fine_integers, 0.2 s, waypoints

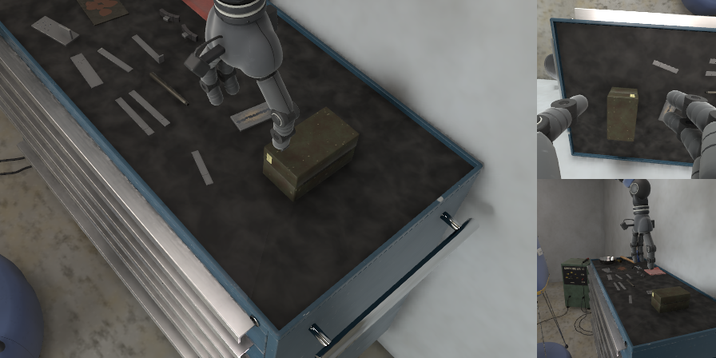R 621 -606 222, 8 -5 -100, 0 100 -5, 102, tips 0 -62 178, 15 62 179, -15 62 179. Camera 254 -1016 826, 42 41 -81, 75 -66 5
62113,-60570,22228,-53,30570,-715,10157,0,-6220,17806,1517,6187,17912,-1517,6187,17912

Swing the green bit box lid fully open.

69928,-61267,16981,9,30592,-655,12051,0,-7249,17713,1517,7067,17821,-1517,7067,17821
